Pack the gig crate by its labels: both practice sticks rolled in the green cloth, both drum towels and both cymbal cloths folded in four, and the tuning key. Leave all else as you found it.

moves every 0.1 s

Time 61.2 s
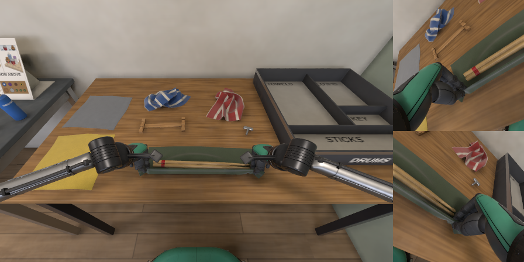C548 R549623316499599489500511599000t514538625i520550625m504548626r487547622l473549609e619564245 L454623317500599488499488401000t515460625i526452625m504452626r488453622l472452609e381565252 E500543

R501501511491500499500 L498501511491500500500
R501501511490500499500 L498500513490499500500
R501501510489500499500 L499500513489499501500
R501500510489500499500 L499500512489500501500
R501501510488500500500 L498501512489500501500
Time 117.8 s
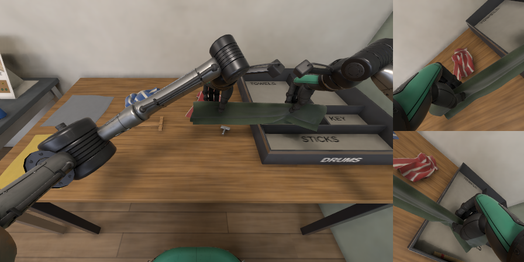C548 R575581347500600500502500600002t516537623i521554625m504554624r488557621l473555609e617562254 L518581347500600500498500400000t516465624i522450626m504453624r488449621l473449610e443563294 E500543

B500506500
B500505500
B500505500
B500505499
B500504500
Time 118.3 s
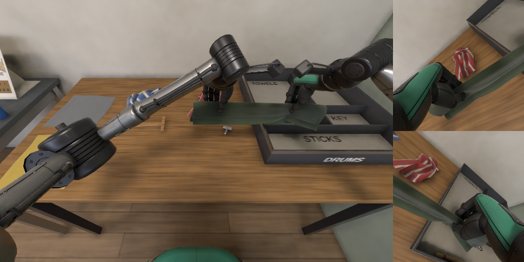C548 R575581347500600500502500600002t516537623i521554625m504554624r488557621l473555609e616562254 L518581347500600500498500400000t516465624i522450626m504453624r488449621l473449610e442563295 E500543

B500503500
B500503500
hold
hold
hold
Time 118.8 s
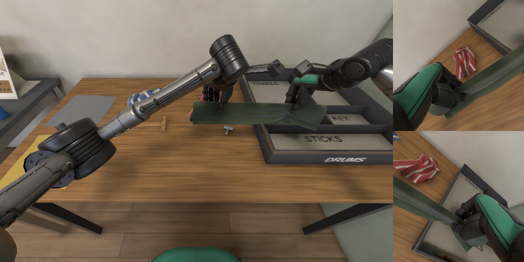C548 R575581347500600500502500600002t516537623i521554625m504554624r488557621l473555609e616562254 L518581347500600500498500400000t516465624i522450626m504453624r488449621l473449610e443563295 E500543

B500501500
B500502500
hold
hold
hold
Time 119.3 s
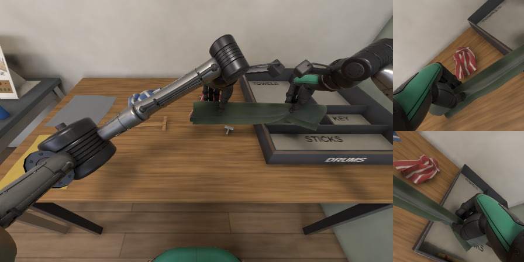C548 R575581347500600500502500600002t516537623i521554625m504554624r488557621l473555609e617562254 L518581347500600500498500400000t516465624i522450626m504453624r488449621l473449610e443563295 E500543

hold
hold
hold
hold
R477500501 L477501501e475495501
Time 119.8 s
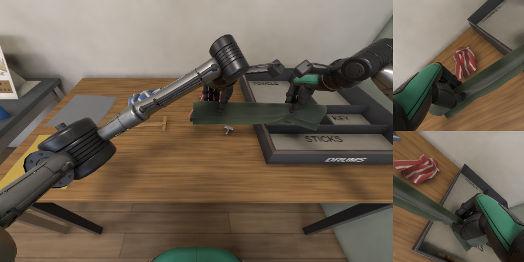C548 R575581347500600500502500600002t516537623i521554625m504554624r488557621l473555609e616562254 L518581347500600500498500400000t516465624i522450626m504453624r488449621l473449610e443563295 E500543

R455501502 L455503502e455497497
R440502504 L441505503e446502491
R441503504 L442507503e452506485
R445506503 L446509503e456505483
R450507502 L450508503
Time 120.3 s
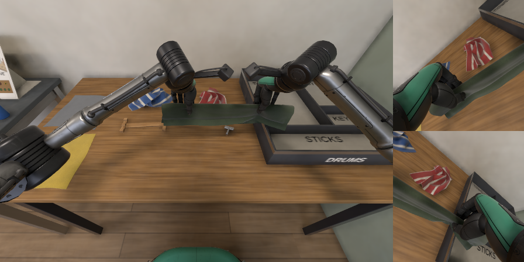C548 R548584348500600500502500600002t515537623i521554625m504554624r488557621l473555609e604569267 L491584349500600501498501400000t516465624i522450626m504453624r488449621l472449610e420564290 E500543

R453508502 L454509503
R454508503 L455509503500499501500
R456510504500499500500 L457510503
R458511504 L459511504
R461510504 L463511504
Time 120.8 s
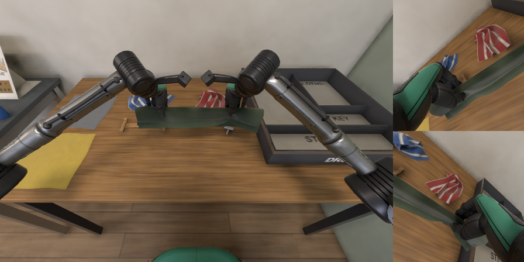C548 R525589350501600500501500600002t515537623i521554625m504554624r488557621l472555609e589574278 L469589351500600500499500400000t515465624i522450626m504453624r488449621l472448610e403565280 E500543

R464510503 L466512503
R468510503 L469511503
R471511503 L473512503
R475512504 L476512503500499500500
R478512504 L478512504
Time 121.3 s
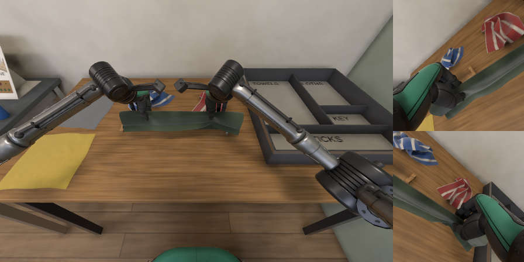C548 R512594352501600500501500600002t515537623i521554625m504554624r488557621l472555609e577576282 L456595353500600500499500400000t515465624i522450626m504453624r488449621l472449610e394565271 E500543

R482512504 L482512504
R486512503 L486511504
R492513503 L491513503
R495513503 L494514503
R498515503 L497516503
